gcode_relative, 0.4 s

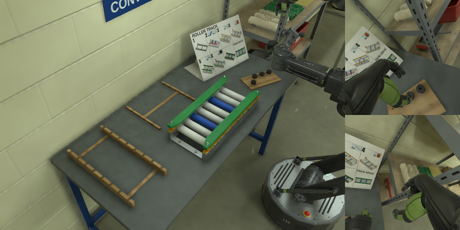R 563 -257 354, 0 0 -100, 77 -64 0, 34, tips 15 13 124, 15 81 126, 6 44 74, -10 40 66, -21 39 60. L 511 -177 145, 0 0 -100, -87 50 0, 53, tips 15 -13 124, 23 -81 126, 7 -80 125, -10 -40 66, -21 -39 60. Base. Camera 4 1422 1156, 45 -56 -70, -78 -63 0

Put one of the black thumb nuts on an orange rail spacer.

T1 G91 G1 X0.0 Y-8.0 Z-0.6 A0.0 B0.0 C0.0 S34.2
T2 G91 G1 X0.5 Y-2.9 Z-39.7 A0.0 B0.0 C0.0 S52.5
